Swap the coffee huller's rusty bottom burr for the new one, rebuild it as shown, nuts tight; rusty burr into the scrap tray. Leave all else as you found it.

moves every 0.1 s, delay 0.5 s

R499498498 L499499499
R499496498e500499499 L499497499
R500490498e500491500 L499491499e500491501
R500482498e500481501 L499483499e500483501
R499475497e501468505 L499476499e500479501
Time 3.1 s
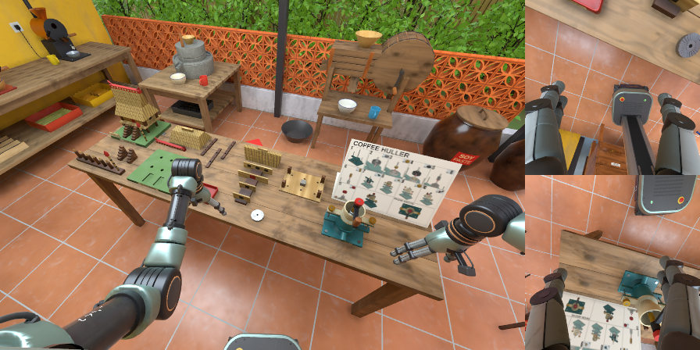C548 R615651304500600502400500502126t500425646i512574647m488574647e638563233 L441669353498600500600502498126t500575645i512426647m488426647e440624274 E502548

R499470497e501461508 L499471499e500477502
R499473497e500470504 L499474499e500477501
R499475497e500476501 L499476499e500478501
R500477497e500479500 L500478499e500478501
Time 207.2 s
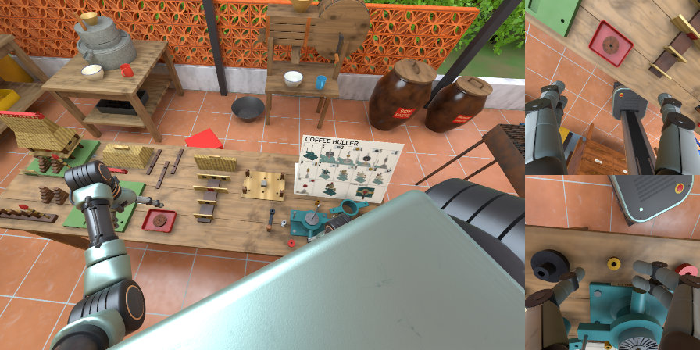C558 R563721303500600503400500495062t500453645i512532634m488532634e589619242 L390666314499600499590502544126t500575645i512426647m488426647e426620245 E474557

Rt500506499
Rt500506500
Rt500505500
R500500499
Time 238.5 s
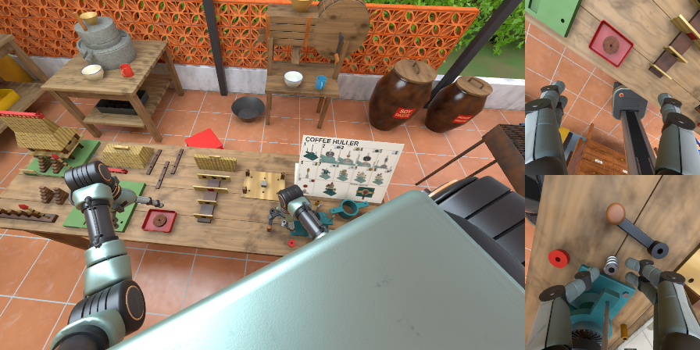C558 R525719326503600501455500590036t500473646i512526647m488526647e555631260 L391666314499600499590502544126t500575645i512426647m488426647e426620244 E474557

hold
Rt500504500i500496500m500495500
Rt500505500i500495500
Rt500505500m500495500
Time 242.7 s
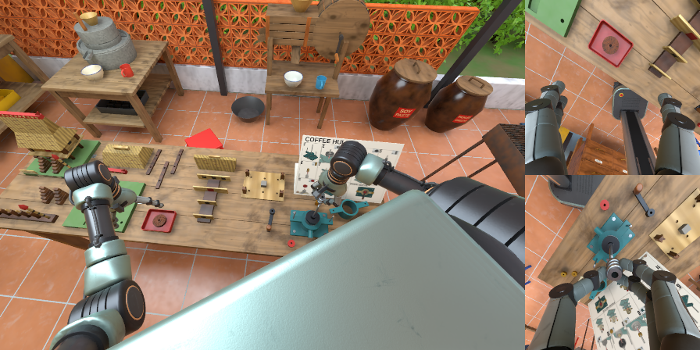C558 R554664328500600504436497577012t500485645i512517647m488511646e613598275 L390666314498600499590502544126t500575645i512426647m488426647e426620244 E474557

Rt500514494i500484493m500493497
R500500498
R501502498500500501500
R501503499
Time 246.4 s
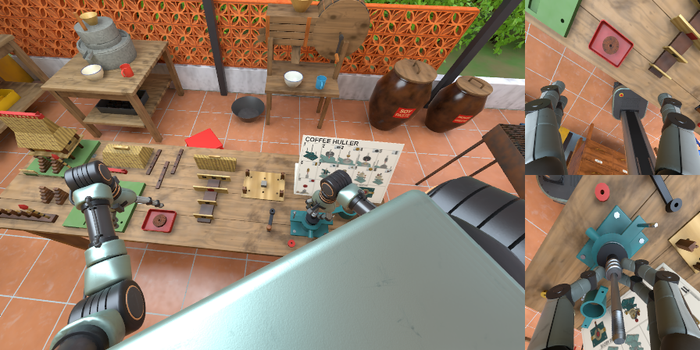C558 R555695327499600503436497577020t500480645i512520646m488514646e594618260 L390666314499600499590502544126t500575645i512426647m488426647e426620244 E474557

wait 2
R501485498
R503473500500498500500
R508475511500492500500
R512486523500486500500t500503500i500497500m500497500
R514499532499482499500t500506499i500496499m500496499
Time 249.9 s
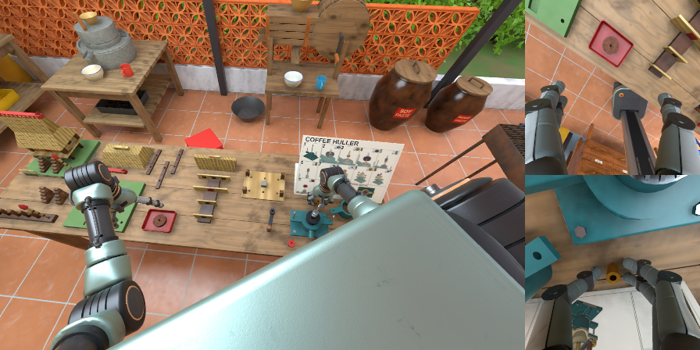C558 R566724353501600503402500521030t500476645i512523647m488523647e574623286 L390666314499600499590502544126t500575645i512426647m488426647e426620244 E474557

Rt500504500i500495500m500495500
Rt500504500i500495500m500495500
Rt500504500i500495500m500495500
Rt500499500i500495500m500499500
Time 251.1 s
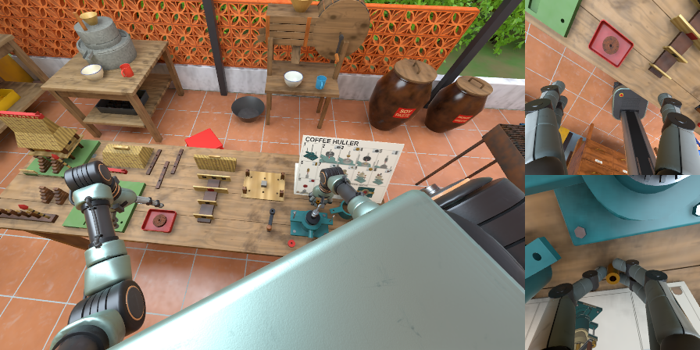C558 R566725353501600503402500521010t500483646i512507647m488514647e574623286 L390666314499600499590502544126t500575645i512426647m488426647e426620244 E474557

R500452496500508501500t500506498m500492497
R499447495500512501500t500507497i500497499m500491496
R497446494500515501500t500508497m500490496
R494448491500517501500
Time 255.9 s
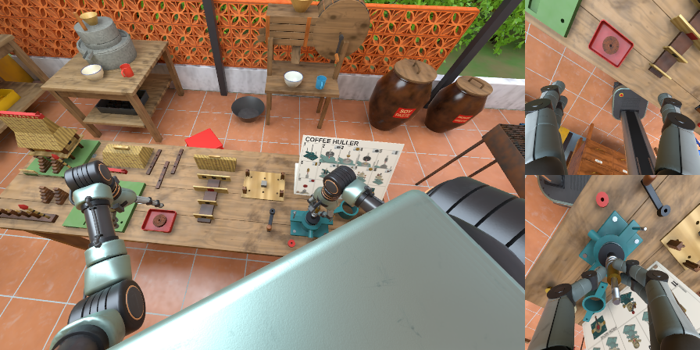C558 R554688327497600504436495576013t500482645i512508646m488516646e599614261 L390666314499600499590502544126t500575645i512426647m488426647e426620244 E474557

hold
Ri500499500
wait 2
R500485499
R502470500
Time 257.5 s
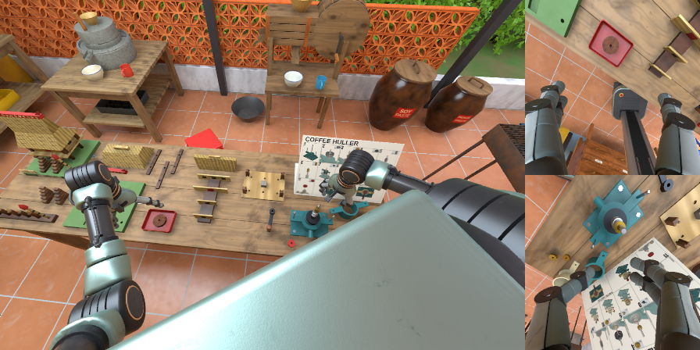C558 R568673334507599514428495569058t500462646i512537647m488536647e618592274 L390666314499600499590502544126t500575645i512426647m488426647e426620244 E474557

R530537506507494493500
R524530503506495494500
R517522501504496496500
R510514498503498497500
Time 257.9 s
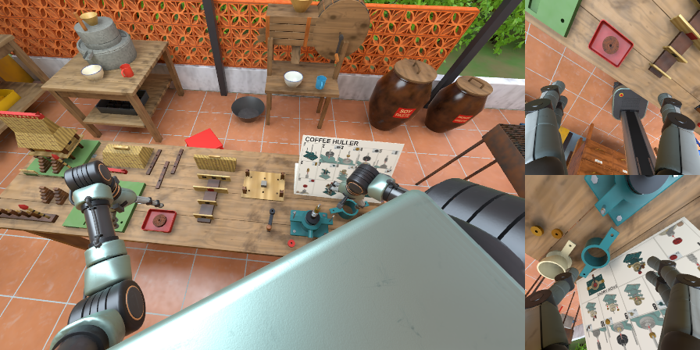C558 R585690341516596524421497562099t500441645i512557647m488557647e615598269 L390666314499600499590502544126t500575645i512426647m488426647e426620245 E474557

R506508497502499498500
R502504497
hold
hold
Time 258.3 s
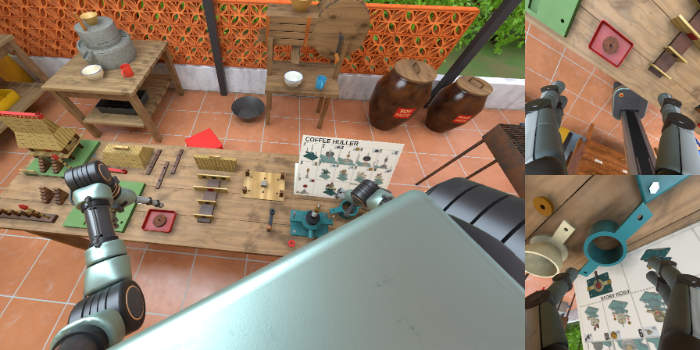C558 R597705344522591534417500555099t500441645i512557647m488557647e607607263 L390666314499600499590502544126t500575645i512426647m488426647e426620244 E474557

hold
hold
hold
R499498499
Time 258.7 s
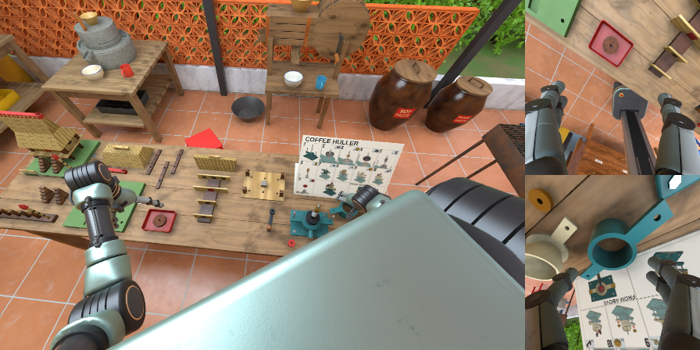C558 R600708343524590536416501554099t500441645i512557647m488557647e605609262 L390666314499600499590502544126t500575645i512426647m488426647e426620245 E474557

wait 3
R499509497
R498519496
R498521496
R499517497
R499512498
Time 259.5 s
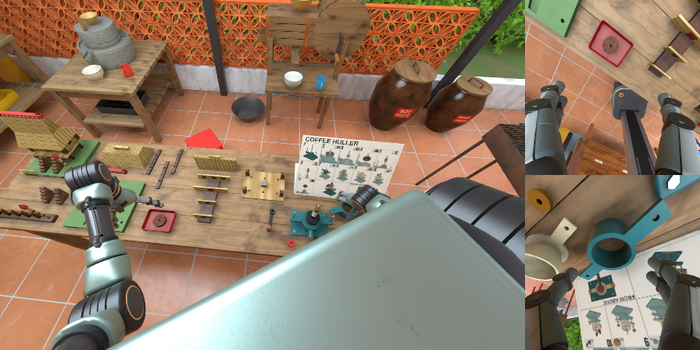C558 R599708343524590536416501554099t500441645i512557647m488557647e605609262 L390666314499600499590502544126t500575645i512426647m488426647e426620245 E474557

R499508499501499500500
R500505498
R499502499500500500500
hold
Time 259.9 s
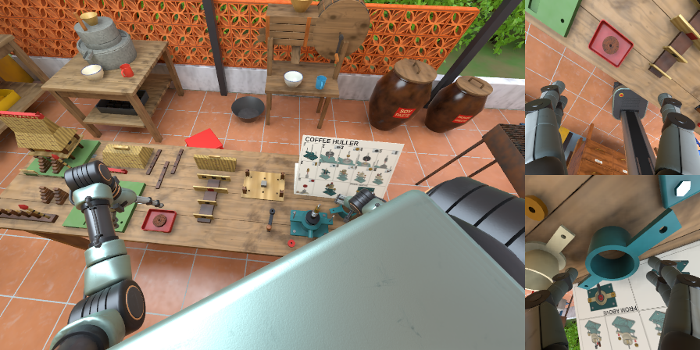C558 R599715343524590536416501554099t500441645i512557647m488557647e600613262 L390666314499600499590502544126t500575645i512426647m488426647e426620245 E474557

hold
R500499499
Rt500508500i500496500m500496500
hold
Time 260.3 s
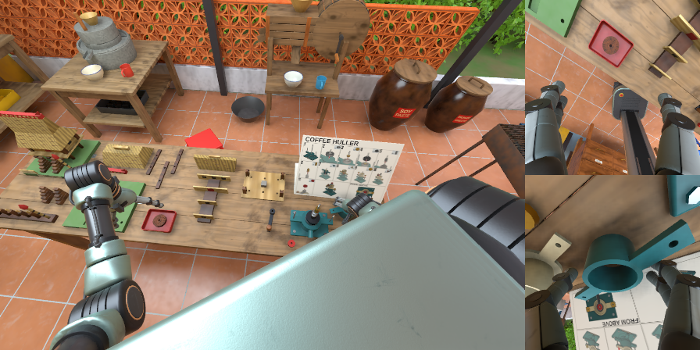C558 R599719342524590536415501553099t500441645i512557647m488557647e597616262 L390666314499600499590502544126t500575645i512426647m488426647e426620244 E474557

Rt500506500m500495500
Ri500496500m500495500
Ri500496500m500495500
Ri500496500m500495500
Rt500502500i500496500m500495500
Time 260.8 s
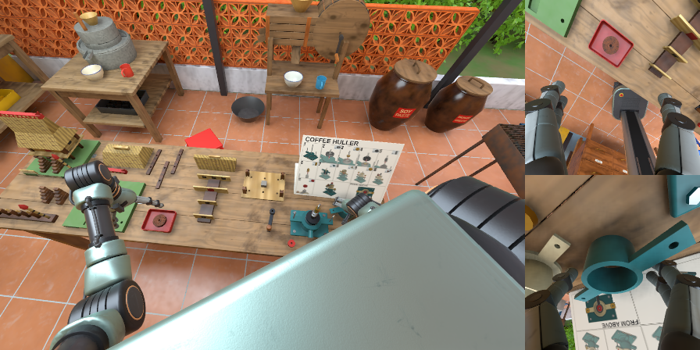C558 R599719342524590536416501554098t500442645i512557647m488557647e596616262 L390666314499600499590502544126t500575645i512426647m488426647e426620244 E474557

Rt500503500i500496500m500495500
Rt500504500i500496500m500495500
Ri500496500m500495500
Rt500503500i500496500m500495500
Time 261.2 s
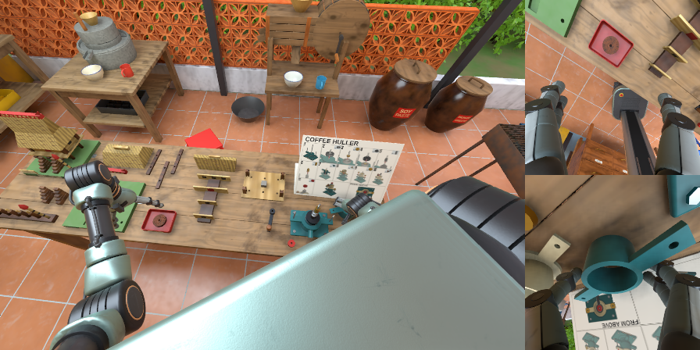C558 R599719342524590536416501554087t500448645i512552647m488551647e596616262 L390666314499600499590502544126t500575645i512426647m488426647e426620245 E474557

Rt500503500i500495500m500501500
Rt500504500i500495500m500501500
Rt500499500i500500499m500499500
Rt500510500i500493500m500491500
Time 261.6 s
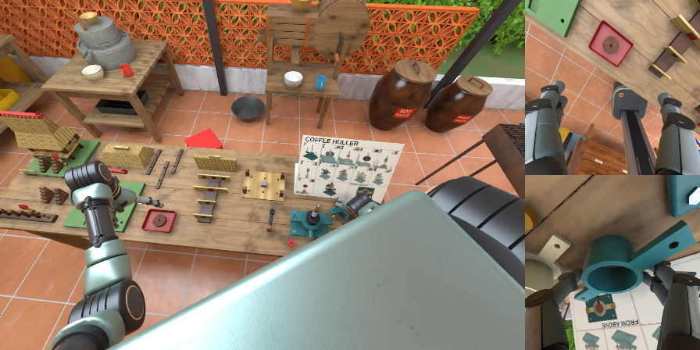C558 R599719342524590536416501553079t500450645i512548647m488546647e596616262 L390666314499600499590502544126t500575645i512426647m488426647e426620245 E474557

Rt500521498i500484498m500483498
Rt500530495i500477497m500477497
Rt500528495
Rt500530494i500476496m500475496
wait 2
R499485500
R498470500500502500500
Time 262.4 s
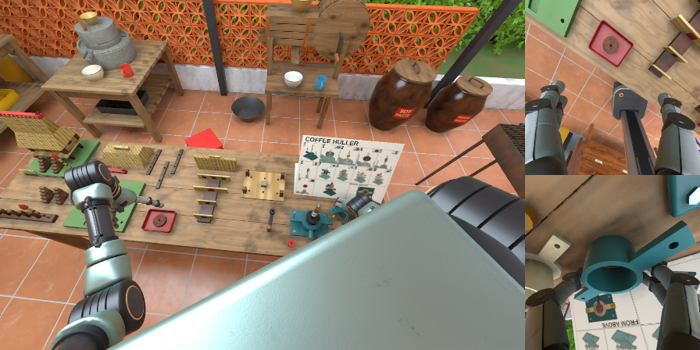C558 R599719342524590536415501553071t500455645i512543646m488543647e596616262 L390666314499600499590502544126t500575645i512426647m488426647e426620244 E474557

R496457499500504500500
R493448496500505500500 L500499498
R486446496500505500500
R480446496500505500500
R477449493500506500500
R474450489500506500500
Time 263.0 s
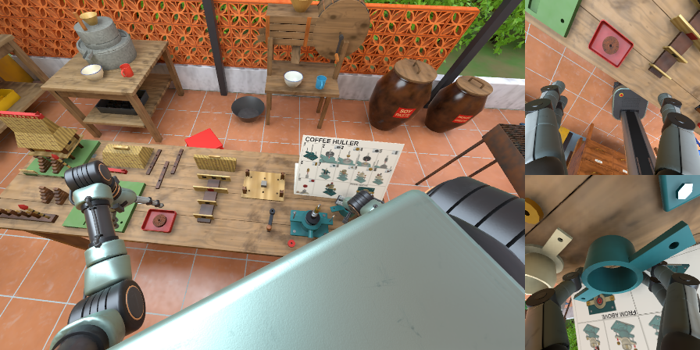C558 R599713342524590536416501554071t500455645i512543646m488543647e601613261 L390666314499600499590502544126t500575645i512426647m488426647e426620244 E474557

R470455487500506500500
R465457487500506500500
R463462487500506499500
R461467485500506499500
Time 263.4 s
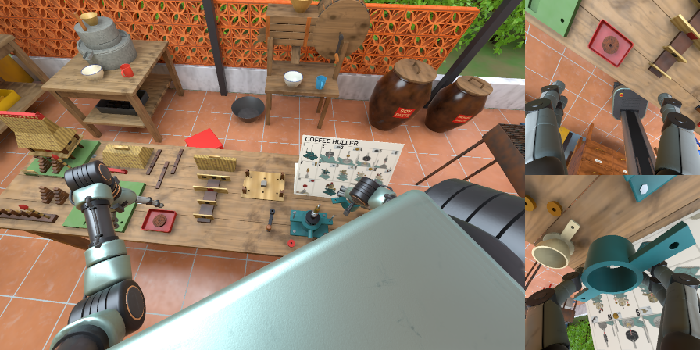C558 R593692341526590534420501560071t500455645i512543646m488543647e613600264 L390666314498600499590502544126t500575645i512426647m488426647e426620245 E474557

R460473483500506500500
R463478484501505500500
R465487486501504500500
R467496488500504500500
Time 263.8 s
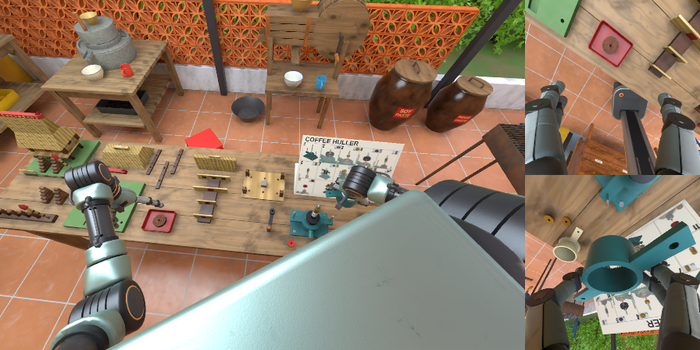C558 R580672336529590531426500567071t500455645i512543646m488543647e618593268 L390666314498600499590502544126t500575645i512426647m488426647e426620244 E474557

R475504491500503500500
R486509495500502499500
R496509498
R500506499
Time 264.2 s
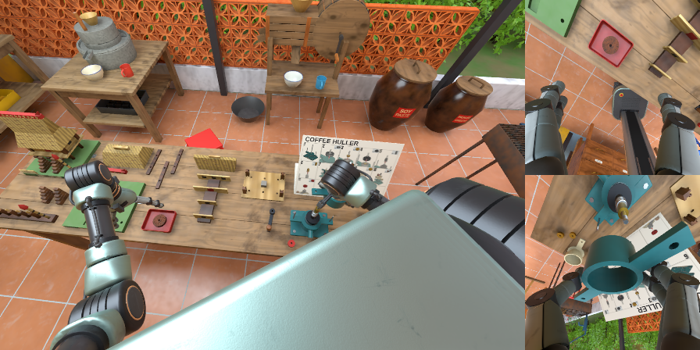C558 R564660330532590529432500573071t500455645i512543646m488543647e601613258 L390666314498600499590502544126t500575645i512426647m488426647e426620244 E474557

hold
hold
hold
hold
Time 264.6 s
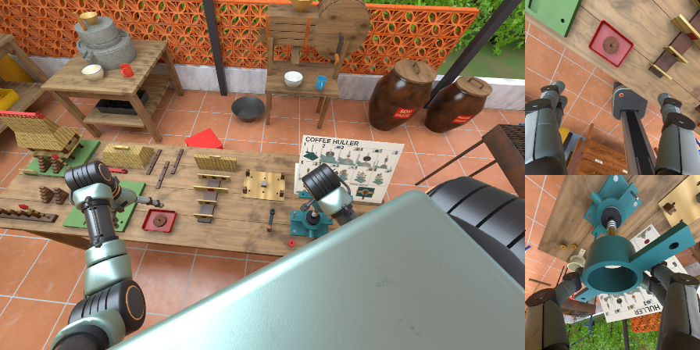C558 R554662327534590528435501576071t500455645i512543646m488543647e577625247 L391666314499600499590502544126t500575645i512426647m488426647e427620245 E474557

R498512498
R496528498500499500500
R497541498
R499545499
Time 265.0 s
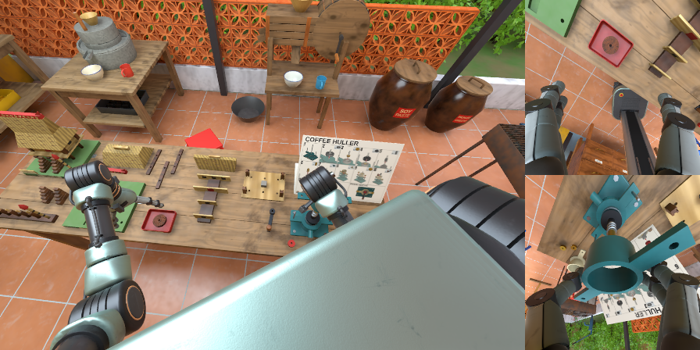C558 R553664327534590528435501576071t500455645i512543646m488543647e574626245 L390666314499600499590502544126t500575645i512426647m488426647e426620244 E474557

R500542498
R500536498
R500525499
R501517498
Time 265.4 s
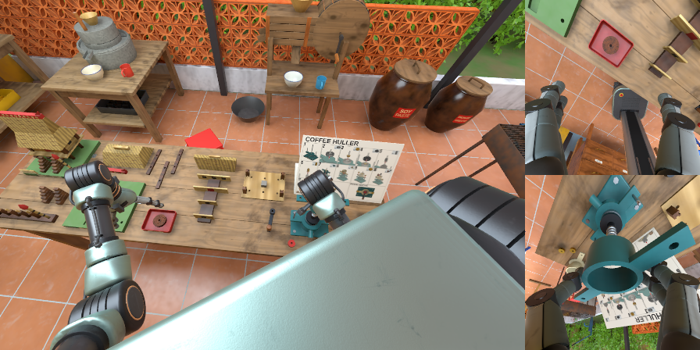C558 R553670326534590528435501576071t500455645i512543646m488543647e572626243 L391666314499600499590502544126t500575645i512426647m488426647e426620244 E474557

R501509498
R501505498
hold
hold
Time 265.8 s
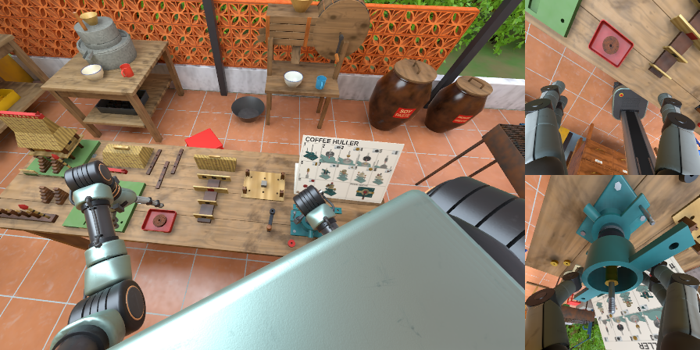C558 R552688326534590528435501576071t500455645i512542646m488543647e569626241 L391666314499600499590502544126t500575645i512426647m488426647e426620244 E474557

hold
R501500499
R501502499
R500504499
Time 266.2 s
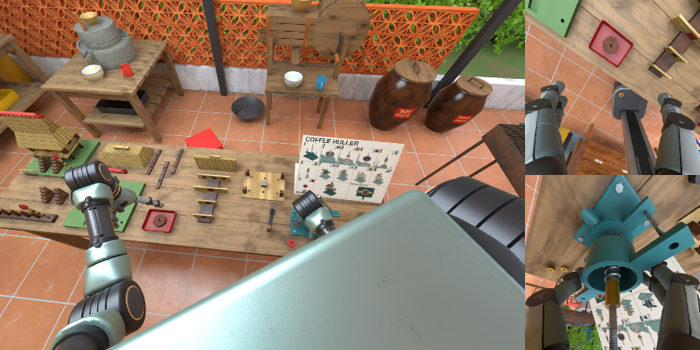C558 R553694326534590528435501576071t500455645i512542646m488543647e568627242 L391666314499600499590502544126t500575645i512426647m488426647e426620244 E474557

R500504499
R500503499
R500502499
R500502499
R500502499
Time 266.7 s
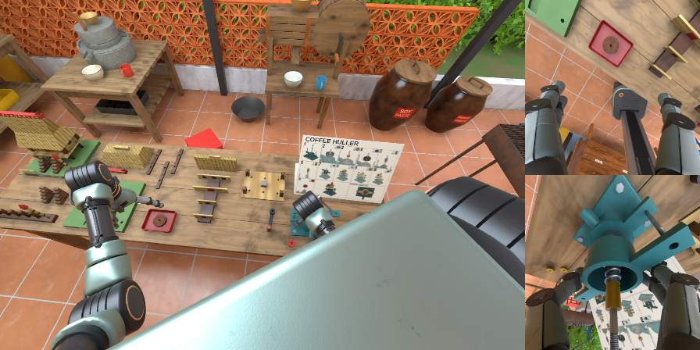C558 R553695326534590528435501576071t500455645i512542646m488543647e568627242 L391666314499600499590502544126t500575645i512426647m488426647e426620244 E474557

R499502499
R499502499
hold
hold
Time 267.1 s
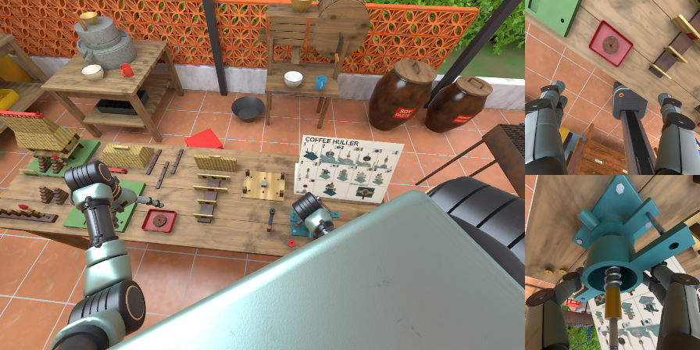C558 R553697326534590528435501576071t500455645i512542646m488543647e568627242 L391666314499600499590502544126t500575645i512426647m488426647e426620244 E474557

hold
R500506499
R500514499
R500513499
